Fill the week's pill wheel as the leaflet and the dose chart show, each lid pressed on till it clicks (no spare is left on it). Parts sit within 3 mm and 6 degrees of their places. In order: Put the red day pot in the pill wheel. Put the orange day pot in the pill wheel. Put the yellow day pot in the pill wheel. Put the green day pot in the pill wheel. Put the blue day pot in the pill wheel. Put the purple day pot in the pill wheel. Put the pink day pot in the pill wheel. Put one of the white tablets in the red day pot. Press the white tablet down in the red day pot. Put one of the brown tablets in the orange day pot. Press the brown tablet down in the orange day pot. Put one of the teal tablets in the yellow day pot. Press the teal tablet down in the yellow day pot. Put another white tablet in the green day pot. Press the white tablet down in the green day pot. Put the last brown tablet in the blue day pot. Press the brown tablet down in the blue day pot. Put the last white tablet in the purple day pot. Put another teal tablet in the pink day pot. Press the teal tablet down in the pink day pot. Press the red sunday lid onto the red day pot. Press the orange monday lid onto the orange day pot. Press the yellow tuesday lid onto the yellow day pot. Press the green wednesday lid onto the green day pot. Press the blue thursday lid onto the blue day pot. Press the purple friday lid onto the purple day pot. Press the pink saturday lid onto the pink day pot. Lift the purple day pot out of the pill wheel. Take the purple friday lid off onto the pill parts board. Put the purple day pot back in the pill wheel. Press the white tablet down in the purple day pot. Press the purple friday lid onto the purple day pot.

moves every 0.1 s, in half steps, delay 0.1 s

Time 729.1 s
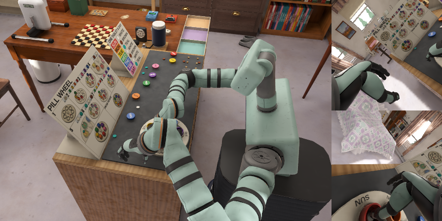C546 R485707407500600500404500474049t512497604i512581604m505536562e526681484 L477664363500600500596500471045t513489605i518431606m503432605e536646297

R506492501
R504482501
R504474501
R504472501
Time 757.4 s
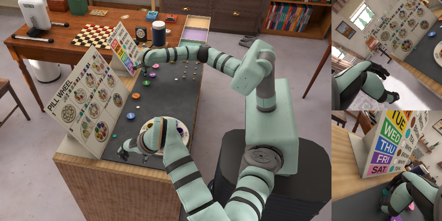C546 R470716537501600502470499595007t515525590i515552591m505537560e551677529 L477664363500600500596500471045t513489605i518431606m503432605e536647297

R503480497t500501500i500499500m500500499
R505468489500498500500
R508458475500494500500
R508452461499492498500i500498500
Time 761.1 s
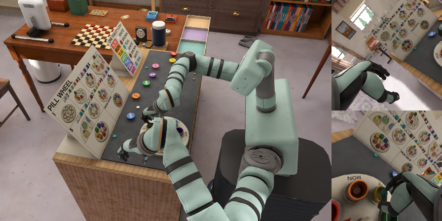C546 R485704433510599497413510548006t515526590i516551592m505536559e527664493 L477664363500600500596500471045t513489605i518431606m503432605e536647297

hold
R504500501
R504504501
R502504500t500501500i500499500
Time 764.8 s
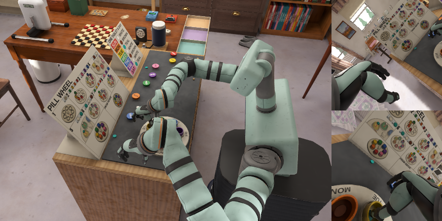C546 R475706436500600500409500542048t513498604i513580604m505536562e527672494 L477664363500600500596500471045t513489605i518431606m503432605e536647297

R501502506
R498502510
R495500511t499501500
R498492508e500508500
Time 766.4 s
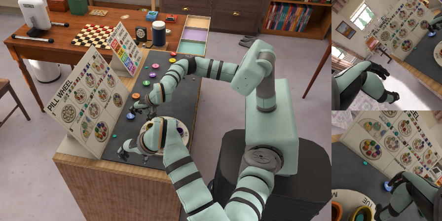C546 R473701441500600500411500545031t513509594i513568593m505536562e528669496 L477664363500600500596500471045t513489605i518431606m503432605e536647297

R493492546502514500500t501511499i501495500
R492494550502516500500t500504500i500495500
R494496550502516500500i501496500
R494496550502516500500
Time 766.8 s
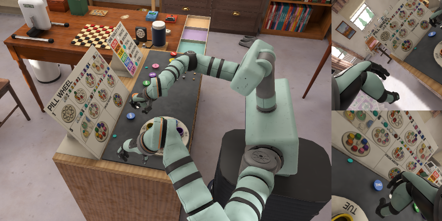C546 R471699451500600501416500554017t514519591i514560592m505536562e530667501 L477664363500600500596500471045t513489605i518431606m503432605e536647297

R492496550500514500500t500501500i500498500
R492498550500514500500t501504500
R493506546502514500500t500501499i500498499
R494518540502512500500t501506498i501493498m500500499e504522509
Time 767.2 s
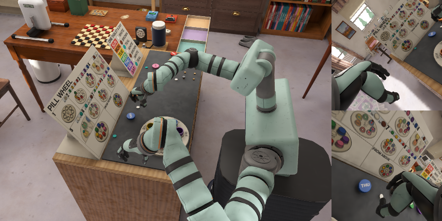C546 R469699461500600501423500563015t514519591i514557592m505536562e532667505 L477664363500600500596500471045t513489605i518431606m503432605e536647297

R496528532502510500500t500500499i500499500m500500501
R498538526500508500500t501505499i501496499m500500499
R500538518500506500500t500500501i499504501m500500501
R501532511
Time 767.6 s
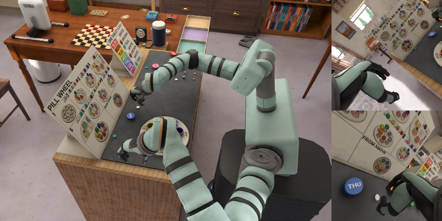C546 R467706469501600502428499569010t514522590i515554591m505536562e533671508 L477664363500600500596500471045t513489605i518431606m503432605e536647297

R503522505
R502510500t500499500
R502502499
hold
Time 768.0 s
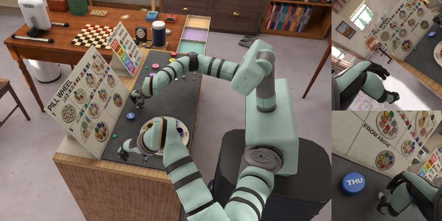C546 R467712470501600502429499570012t514523591i514557591m505536562e533674508 L477664363500600500596500471045t513489605i518431606m503432605e536647297

R504498501
hold
hold
R504504501
R504512501
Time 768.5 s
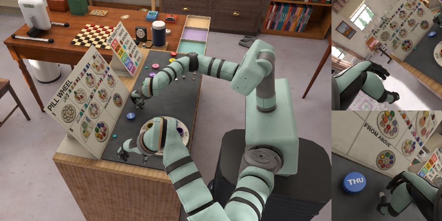C546 R467712470501600502429499570012t514522590i514557591m505536562e533675508 L477664363500600500596500471045t513489605i518431606m503432605e536647297

R504514501
R504510501
R504504501
hold
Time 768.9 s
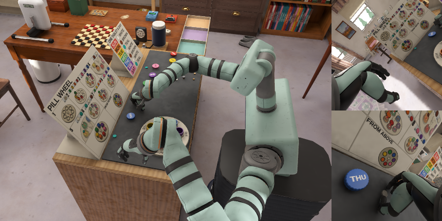C546 R467715470501600502429499570012t514522590i514557591m505536562e534676508 L477664363500600500596500471045t513489605i518431606m503432605e536647297

R502500500
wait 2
Rt500502500i500498500
R504500501t500505500i500496500
R504502501
Ri500496501
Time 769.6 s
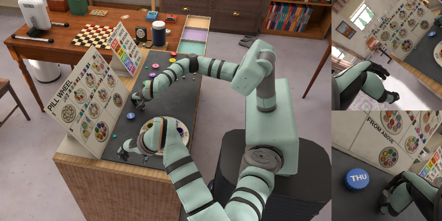C546 R467716470501600502429499570010t514524590i515555591m505536562e534677508 L477664363500600500596500471045t513489605i518431606m503432605e536647297

Ri500496501
Rt500500501i500498501
Rt500498500i500499500m500500499
Rm500500498
R502498500t501500500i500499500
R502494500m500500498
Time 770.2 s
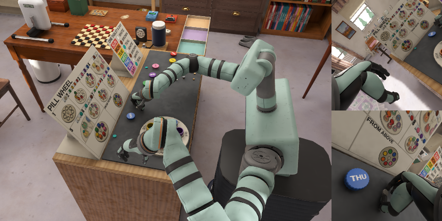C546 R467716470500600502429499570006t514526590i515552591m505536562e534677508 L477664363500600500596500471045t513489605i518431606m503432605e536647297

R504492501
R504488501i500499500
R507476498m500500499
R512466493500496500500t499502499
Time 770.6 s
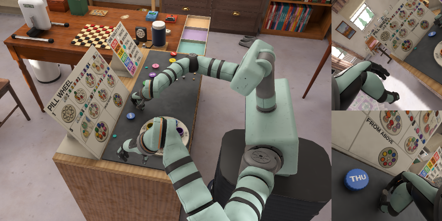C546 R467715470501600502429499570006t515525591i515552592m505536560e534676508 L476664363500600500596500471045t513489605i518431606m503432605e536647297

R520460484498490500500i500498499
R529456474499484498500
R540458464499478496500
R547464458497474495500
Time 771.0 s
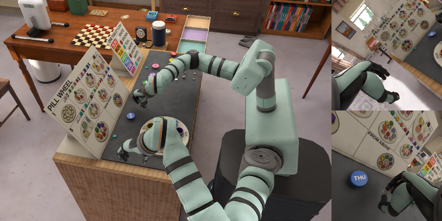C546 R471707466501600502424500565006t514526590i515551591m505536559e534671509 L477664363500600500596500471045t513489605i518431606m503432605e536647297

R554472449495472495500
R557484446496468493500t501501500e499502498
R557492446498468493500e495512495
R554500447498470493500
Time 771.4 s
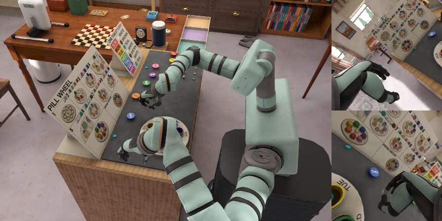C546 R482701455504600500412504547006t514526590i515551591m506536559e535668510 L477664363500600500596500471045t513489605i518431606m503432605e536647297

R548506454496472493500
R540506462495478495500
R531506473497484495500
R523506481499488498500
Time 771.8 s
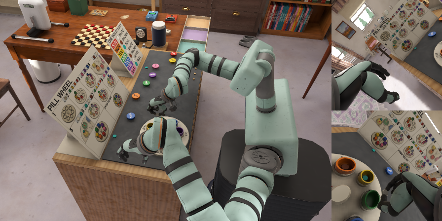C546 R492703445508600499404508528006t515526591i515551591m506536559e534670509 L477664363500600500596500471045t513489605i518431606m503432605e536647297

R513504489
R505502497499498498500
hold
R502496500500500500500
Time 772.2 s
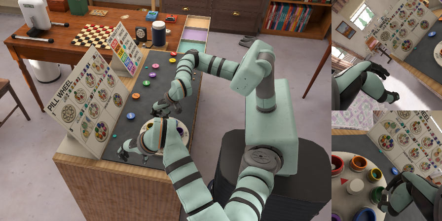C546 R495704442510600499403510522006t515526591i515551591m506536559e533671508 L477664363500600500596500471045t513489605i518431606m503432605e536647297

R504496501
hold
hold
R502502500
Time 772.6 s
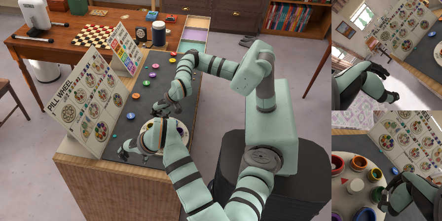C546 R495704442510599500403510522006t515526591i515551591m506536559e533671508 L477664363500600500596500471045t513489605i518431606m503432605e536647297

R502506500i500499500
hold
Rt500499500i500501500
Rt500498500
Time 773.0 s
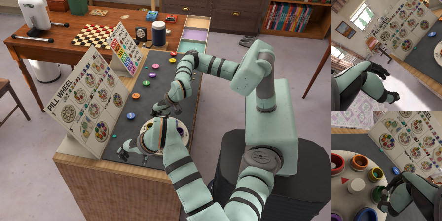C546 R495705442510599499403510522006t515526591i515551592m506536559e533671508 L477664363500600500596500471045t513489605i518431606m503432605e536647297

Rt500497500i500502500
Rt500497500i500503500
Ri500504500m500500501
Ri499503500m500500502
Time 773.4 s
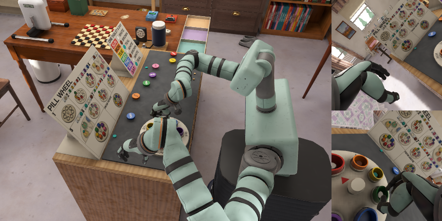C546 R495705442510599499403510522010t515523591i515554592m505536559e533671508 L477664363500600500596500471045t513489605i518431606m503432605e536647297

Ri499502500
Rm500500502
Ri500501500
hold
Rm500500501
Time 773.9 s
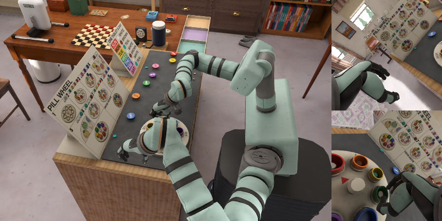C546 R495705442510599499403510522012t515522591i514557592m505536562e533671508 L477664363500600500596500471045t513489605i518431606m503432605e536647297

Rt499497500i499503500
R501492502t499492501i499508500
R500486502t498489501i499513501
R495484503500500502500t499485506i499516507
R493482504501500504500t499484511i499515513
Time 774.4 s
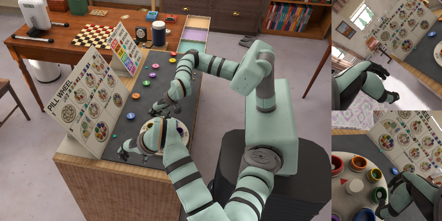C546 R495703442510600499403509522029t513512593i513569594m505536562e533670508 L477664363500600500596500471045t513489605i518431606m503432605e536647297

R491482504501500504500t500487511
R486484505501500504500i500505505e499512496
R484490506499500504500e499518498
R484492506499500506500t500499501
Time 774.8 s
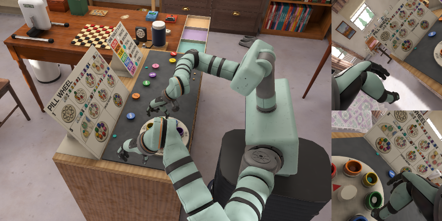C546 R491701443507600500403507522047t513499603i512580604m505536562e533670508 L477664363500600500596500471045t513489605i518431606m503432605e536647297

R482496506501500506500i500501500
R482496506501500506500
R484498504501500506500
R486498505
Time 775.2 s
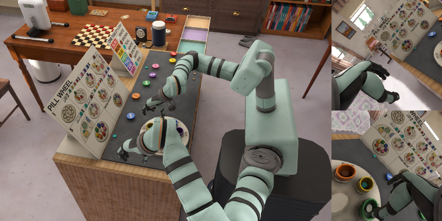C546 R487701444503600500403503522048t513498604i512581604m505536562e533672508 L477664363500600500596500471045t513489605i518431606m503432605e536647297

R488500505499500504500
R493502504499500504500
R498504501
R500502500
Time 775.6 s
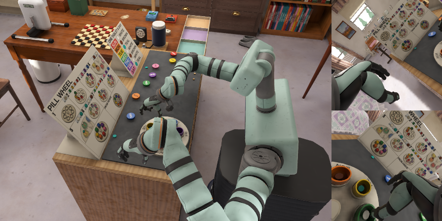C546 R484701445501600500402501522048t513498604i512581604m505536562e533675508 L477664363500600500596500471045t513489605i518431606m503432605e536647297

R502500500
R501500502
R501510502
R504520501
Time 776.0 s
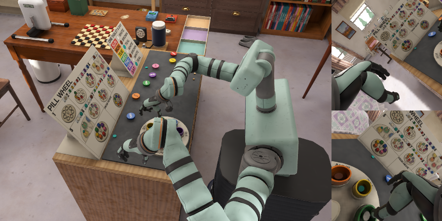C546 R484703445501600500402501522048t513498604i512581604m505536562e533675508 L477664363500600500596500471045t513489605i518431606m503432605e536647297

R504520501
R504516501
R504508499
hold
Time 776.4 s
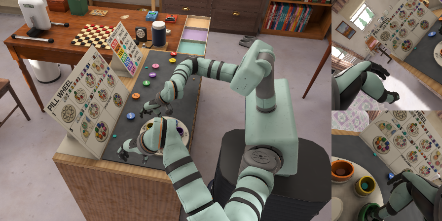C546 R484707445500600500402501522048t513498604i512581604m505536562e533679508 L477664363500600500596500471045t513489605i518431606m503432605e536647297

R507502498
R507500498
R504492499
R502482500e499500496
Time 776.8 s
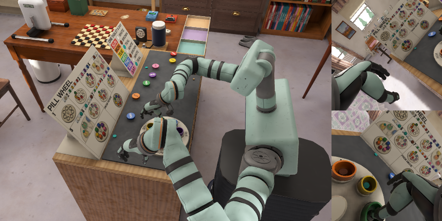C546 R485707444501600500402501522048t512498604i512581604m505536562e533678508 L477664363500600500596500471045t513489605i518431606m503432605e536647297

R504472501
R504472501
R504482501
hold
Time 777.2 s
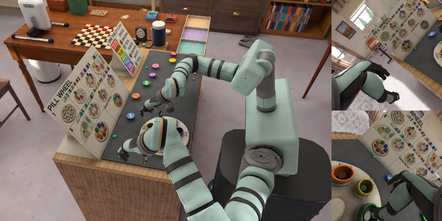C546 R485702444500600500402501522048t513498604i512581604m505536562e533676507 L477664363500600500596500471045t513489605i518431606m503432605e536647297

hold
hold
R506492508500502502500t500501498i500497497
R508486518500506502500t500506494i500491490
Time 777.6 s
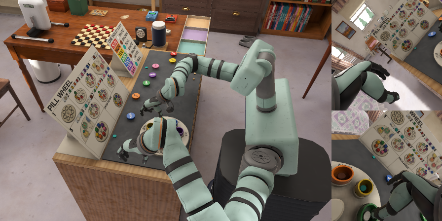C546 R485702444500600500403500522048t513498604i512581604m505536562e533675507 L476664363500600500596500471045t513489605i518431606m503432605e536647297

R515484532500512500500t500512487i501488487
R519484548502516500500t500511488i501490490
R525484566502522500500t500510492i501490496
R532486580500528498500t501508497i501490499e537474550
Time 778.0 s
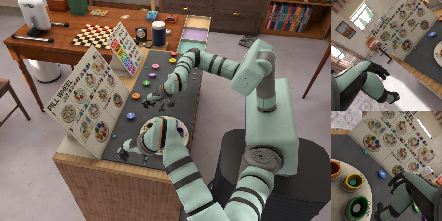C546 R488699453499600500405499532029t513510592i513567592m505536562e536671512 L477664363500600500596500471045t513489605i518431606m503432605e536647297

R537488592500532498500t501511499i500495500e548476557
R540492598500534498500i500495500e556474559
R541494603500534498500t500501500i500497500e562474557
R539496602500536498500t500498500e565478553
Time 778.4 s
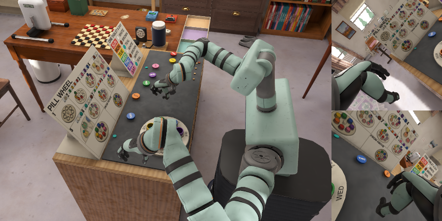C546 R495698473500600500416500554015t514520591i514559592m505536562e546665525 L477664363500600500596500471045t513489605i518431606m503432605e536647297

R539496602502536499500t500499500e567482547
R541498603502536499500t500503500e570486544
R541498603502536499500t500502499i501497499
R539498602502536499500t500507498i501492497m500500498
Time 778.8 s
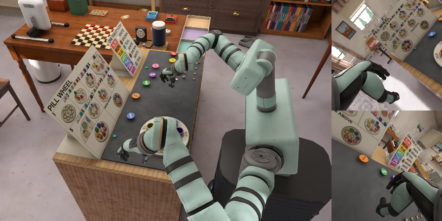C546 R504698495500600500433500574014t514520591i514557592m505536562e562660536 L477664363500600500596500471045t513489605i518431606m503432605e536647297

R539496602500536500500t500501500i500498500m499500500
R541498603500536500500i499502501
R541498603502536499500m500500501
R539498600502534499500
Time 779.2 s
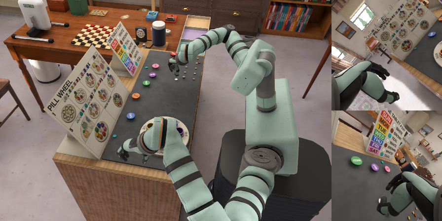C546 R512698518501600500455500589011t514522590i514555591m505536562e579657543 L477664363500600500596500471045t513489605i518431606m503432605e536647297

R539496602502534499500i500501500
R539496602502536499500
R539498600502536500500
R540500598502534500500
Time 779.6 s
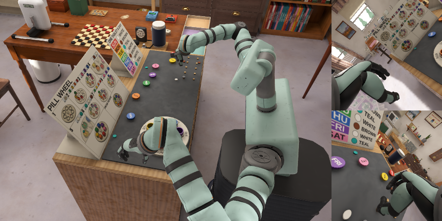C546 R520697540501600501481500598012t514522591i514557592m505536562e592654545 L477664363500600500596500471045t513489605i518431606m503432605e536647297

R537508592502532499500
R532520580502530499500
R525534564502522500500
R521544550502516500500
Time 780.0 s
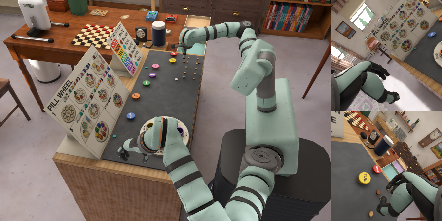C546 R527701560502600501504499600013t514522591i514557592m505536562e599652545 L477664363500600500596500471045t513489605i518431606m503432605e536647297

R515544532502512500500
R508538516
R505526505500502500500
R502514500500502500500
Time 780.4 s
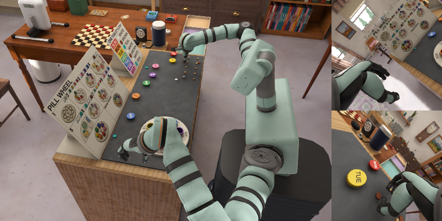C546 R529711566502600501511499599013t514522591i514557592m505536562e600654545 L477664363500600500596500471045t513489605i518431606m503432605e536647297

hold
hold
hold
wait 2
R501496496
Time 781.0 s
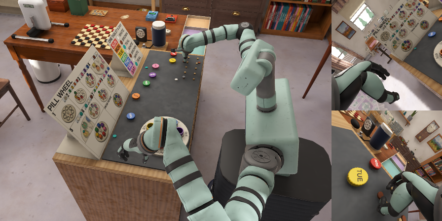C546 R529712566502600501512499599013t514522591i514557592m505536562e600654545 L477664363500600500596500471045t513489605i518431606m503432605e536647297

hold
hold
hold
R500506498
R499514498
